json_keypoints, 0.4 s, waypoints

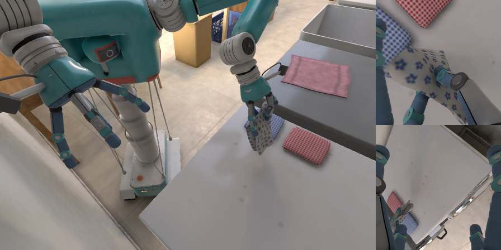R 557 165 327, 40 44 -80, -70 -42 -58, 126, tips 0 -73 123, 73 0 123, 0 73 124, -73 0 123. L 396 531 143, 37 42 -83, 55 62 56, 0, tips 0 2 124, 76 0 122, 0 -11 126, -75 0 122. Camera 768 296 572, -65 1 -76, 8 100 -6
{"right": {"points": [509.5, 111.7, 423.7, 608.4, 195.5, 369.5, 505.8, 134.6, 285.1], "thumb": [0.0, -72.9, 122.8], "index": [72.6, 0.0, 123.0], "middle": [0.0, 72.7, 123.6], "ring": [-72.6, 0.0, 123.0]}, "left": {"points": [351.6, 480.7, 242.1, 401.7, 537.1, 148.3, 390.7, 524.7, 137.1], "thumb": [0.0, 1.6, 124.3], "index": [75.6, 0.0, 121.9], "middle": [0.0, -11.2, 126.5], "ring": [-75.1, 0.0, 121.7]}}

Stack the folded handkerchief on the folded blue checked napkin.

{"right": {"points": [509.6, 111.7, 423.6, 608.5, 195.5, 369.4, 506.0, 134.6, 285.0], "thumb": [0.0, -73.4, 123.1], "index": [72.9, 0.0, 123.2], "middle": [0.0, 72.8, 123.7], "ring": [-72.9, 0.0, 123.2]}, "left": {"points": [311.4, 593.0, 222.8, 362.4, 649.5, 129.5, 351.5, 637.1, 118.2], "thumb": [0.0, -26.9, 100.8], "index": [75.8, 0.0, 121.3], "middle": [0.0, 31.3, 88.0], "ring": [-75.9, 0.0, 121.8]}}
